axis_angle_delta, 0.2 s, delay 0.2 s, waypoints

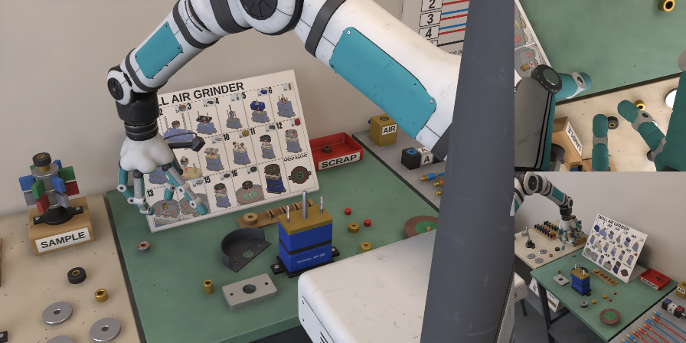R 656 294 157, 0 -1 -100, -32 95 0, 40, tips 0 -28 147, 113 -37 129, 16 23 146, -16 22 146, -113 -36 129. Base. Camera -272 417 775, 80 -29 -53, -37 -93 -5

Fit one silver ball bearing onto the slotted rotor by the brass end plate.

position: 4.8 3.5 -7.6; rotation: -0.10 -0.47 -0.88 4.0; gripper: 4.0; index: 0.0 0.0 0.0; middle: 0.0 0.0 0.0; ring: 0.0 0.1 0.0; little: 0.0 0.0 0.0
base: 0.0 0.0 0.0
